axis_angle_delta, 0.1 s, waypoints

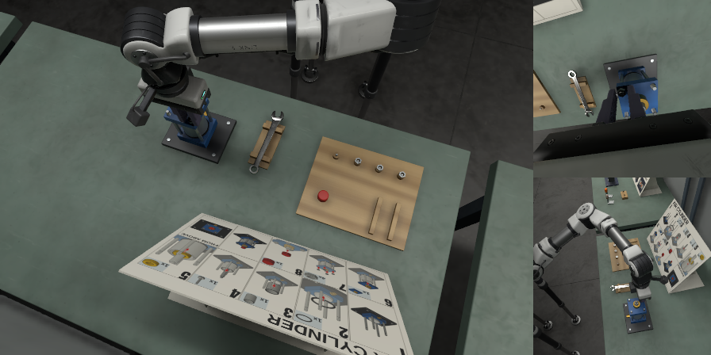R 715 -199 144, 0 0 -100, 4 -100 0, 20. Base. Camera 970 97 747, -29 -16 -94, -35 94 -5

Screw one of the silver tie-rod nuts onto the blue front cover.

position: 0.0 0.0 0.0; rotation: 0.01 0.01 1.00 39.8
base: 0.0 0.0 0.0
